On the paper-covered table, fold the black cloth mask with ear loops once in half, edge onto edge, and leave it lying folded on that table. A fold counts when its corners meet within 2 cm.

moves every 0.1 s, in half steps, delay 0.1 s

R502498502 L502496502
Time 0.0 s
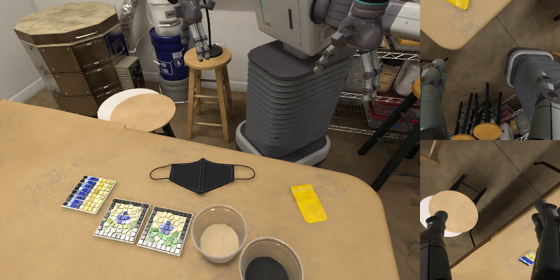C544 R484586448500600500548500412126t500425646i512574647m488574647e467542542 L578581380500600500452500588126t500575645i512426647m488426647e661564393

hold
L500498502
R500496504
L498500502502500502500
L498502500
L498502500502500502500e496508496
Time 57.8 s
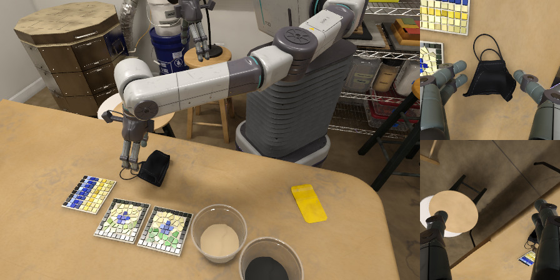C544 R484586448500600500548500412126t500425646i512574647m488574647e467542542 L446624365477597502518502598066t500544645i512461647m488461647e549569394

L497498512498514504500t500492500i500512500m500512500
L497500510498514504500t500488500i500512500m500512500
L497500512498512504500t500488500i500505500m500505500
L499500510498512504500t500488500i500505500m500505500
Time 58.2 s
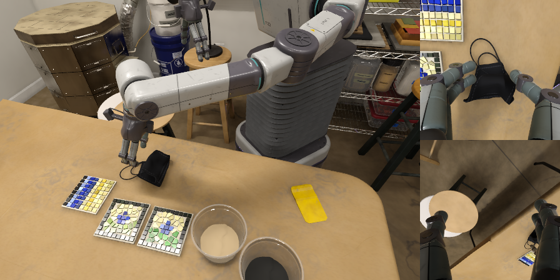C544 R484586448500600500548500412126t500425646i512574647m488574647e467542542 L445625367475597502527505596043t500535645i512475647m488474647e550570394

L499502510497512506500i500501500m500501500
L499504508497512506500t500493498i500508498m500508498
L499506506498512504500t500499500i500502500m500502500
L499506506498514504500t500497500i500502500m500502500
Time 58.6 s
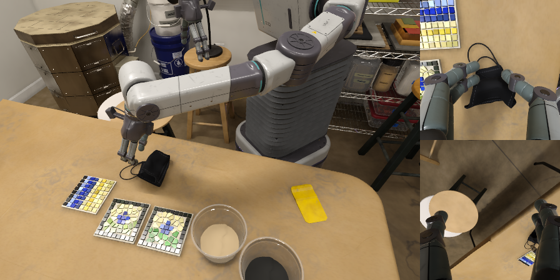C544 R484586448500600500548500412126t500425646i512574647m488574647e467542542 L444626368472596503535507593028t500525645i512479646m488479646e551571393

L499506506498514504500t500487497i500508498m500508498
L502506504498512504500t500500501i500499500m500500501
L504504504498512504500t500498500i500502500m500502500
L504504504500510504500t500505502i500496501m500496501
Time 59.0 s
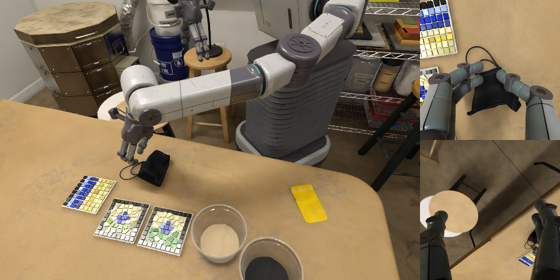C544 R484586448500600500548500412126t500425646i512574647m488574647e467542542 L443628368470595504544510589019t500519644i512483645m488483646e552573392

L504504502500508502500i500497501
L502512504
L502518504
L504524504
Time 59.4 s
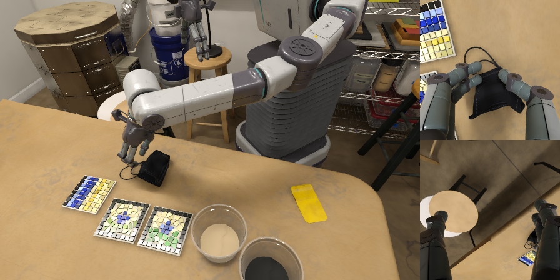C544 R484586448500600500548500412126t500425646i512574647m488574647e467542542 L443630368469595505548511587025t500522645i512480646m488480646e552574392

L506520503
L514514502
L520504500
L530498501
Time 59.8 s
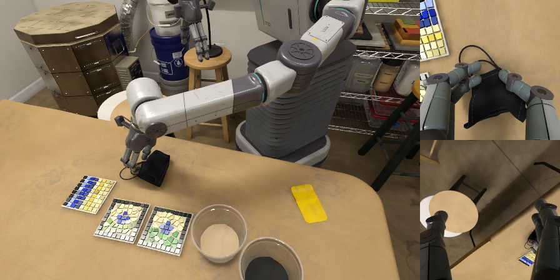C544 R484586448500600500548500412126t500425646i512574647m488574647e467542542 L445635368469595505548510587025t500522645i512479647m488479646e555577391

L536494500
L540496499
L538496500
L526496503
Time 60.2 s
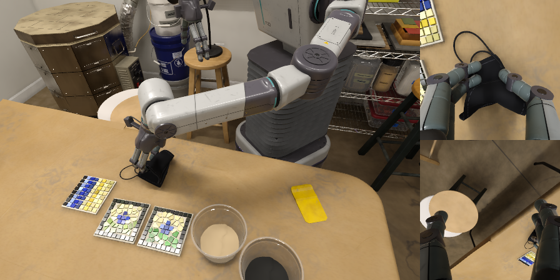C544 R484586448500600500548500412126t500425646i512574647m488574647e467542542 L451635368469595505548511587026t500522645i512479647m488479646e561577386

hold
hold
hold
hold
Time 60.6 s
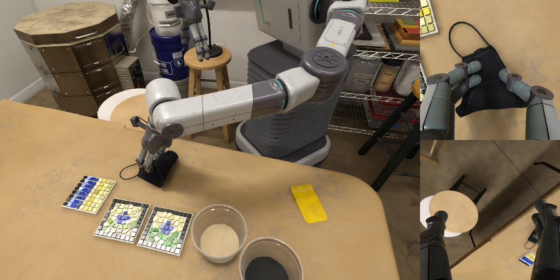C544 R484586448500600500548500412126t500425646i512574647m488574647e467542542 L454635368469595505548511587026t500522645i512479647m488479646e565578384

hold
L500496500
hold
hold
L502494504
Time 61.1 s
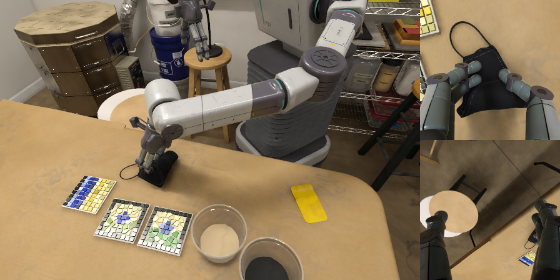C544 R484586448500600500548500412126t500425646i512574647m488574647e467542542 L454635367469595505548510587026t500522645i512479647m488479646e564578385

hold
hold
hold
Lt500499500i500501500
L500490504500492498500t500498500m500501500
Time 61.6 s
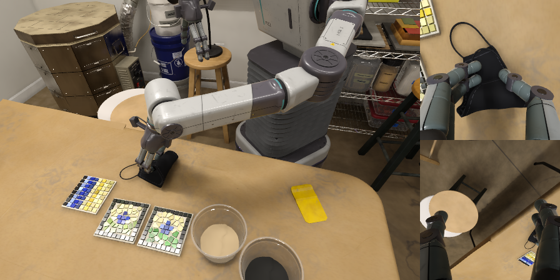C544 R484586448500600500548500412126t500425646i512574647m488574647e467542542 L454635367469595505548510587026t500522645i512479647m488479646e564578385

L498484504501486494500t500491497i500507498m500506498
L494476501503478492500t500498500i500502500m500502500
L494474497503474488500t500491497i500507498m500507498
L495472491503472488500t500502501i500499501m500499501
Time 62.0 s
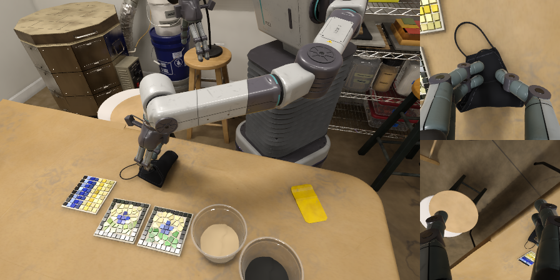C544 R484586448500600500548500412126t500425646i512574647m488574647e467542542 L453632367473596504538507592017t500517644i512483646m488483646e562576386

L495474489503472488500
L498478486503470488500
L498482484503472488500
L500486484501478490500
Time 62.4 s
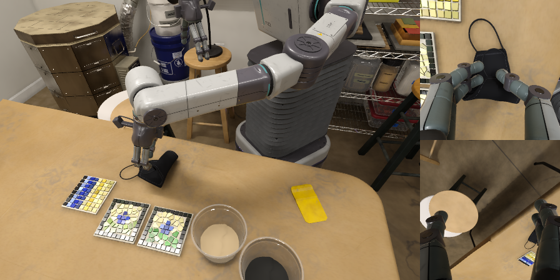C544 R484586448500600500548500412126t500425646i512574647m488574647e467542542 L452628363482598502516501599019t500518645i512482646m488482646e553571392

L501490490501484494500
L502492496500490496500
hold
hold
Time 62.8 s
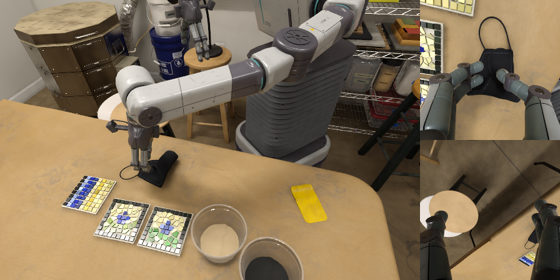C544 R484586448500600500548500412126t500425646i512574647m488574647e467542542 L451627361485599501508500600019t500518645i512482647m488482646e549569395

hold
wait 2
L505498505
hold
hold
